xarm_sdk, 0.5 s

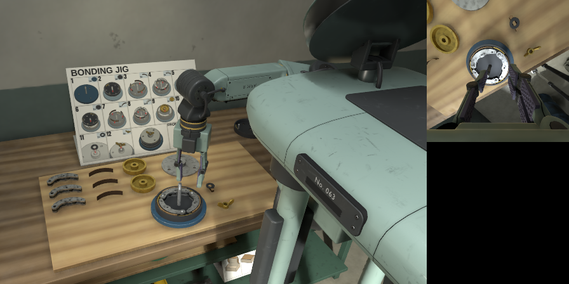R 479 156 125, 0 0 -100, -53 -85 0, 43. Base. Camera -271 462 726, 77 -37 -52, -39 -92 8
arm.set_servo_cartesian([478.7, 156.3, 125.5, 179.9, -0.2, -32.3])
arm.set_gripper_position(302)
base.move(0.0, 0.0, 0.0)

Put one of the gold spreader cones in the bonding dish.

arm.set_servo_cartesian([550.8, 206.0, 116.1, 179.6, -0.1, -24.5])
arm.set_gripper_position(538)
base.move(-0.1, 0.1, 0.0)
